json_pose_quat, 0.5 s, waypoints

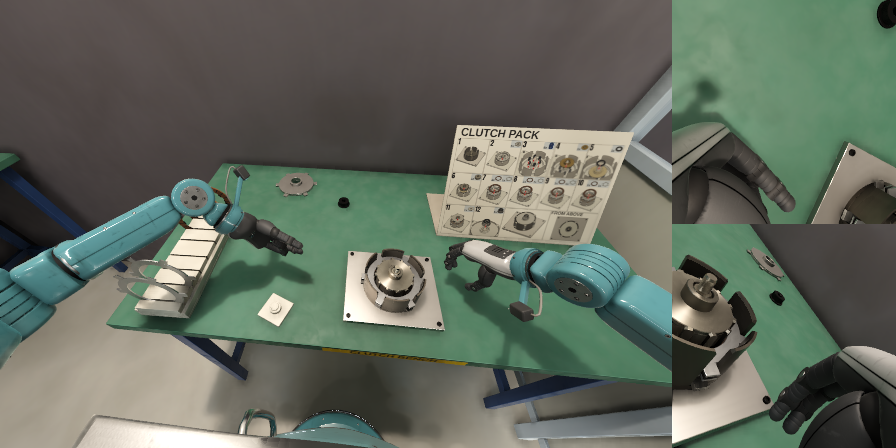R 445 -246 67, 10 6 -99, 85 52 12, 40, tips 15 19 124, 23 74 125, 7 74 125. L 446 125 120, -20 -96 -21, -30 -14 94, 11, tips 15 -28 124, 15 -66 125, 6 -44 72. Base. Camera 135 8 547, 67 7 -74, 10 -100 0
{"right": {"position": [0.445, -0.246, 0.067], "rotation": [0.030, 0.489, 0.870, 0.050], "gripper": 0.040, "thumb": [0.015, 0.019, 0.124], "index": [0.023, 0.074, 0.125], "middle": [0.007, 0.074, 0.125]}, "left": {"position": [0.446, 0.125, 0.120], "rotation": [0.628, 0.755, -0.186, 0.019], "gripper": 0.011, "thumb": [0.015, -0.028, 0.124], "index": [0.015, -0.066, 0.125], "middle": [0.006, -0.044, 0.072]}, "base": [0.000, 0.000, 0.000]}

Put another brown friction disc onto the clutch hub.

{"right": {"index": [0.023, 0.075, 0.125], "middle": [0.007, 0.075, 0.125]}, "left": {"position": [0.489, 0.291, 0.153], "rotation": [0.478, 0.754, -0.439, 0.103], "thumb": [0.015, -0.029, 0.124], "middle": [0.007, -0.044, 0.074]}}
